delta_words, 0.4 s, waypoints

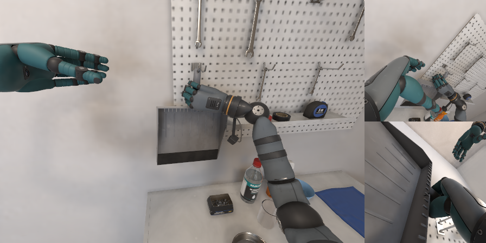R 25 144 500, -42 -5 90, -89 -16 -43, 0, tips 15 49 120, 22 53 126, 4 51 123, -12 54 120, -28 59 109. L -156 33 288, 90 25 35, 33 12 -94, 96, tips 15 12 123, 21 -106 124, 4 -106 125, -13 -107 122, -28 -104 102. Head -8 26. Camera 682, 0 44 90, 100 0 0

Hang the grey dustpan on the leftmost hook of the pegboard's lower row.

R right 0 open 9t501477504i501518501m500521503r499522502l499519502 L right 0 tipaway 0
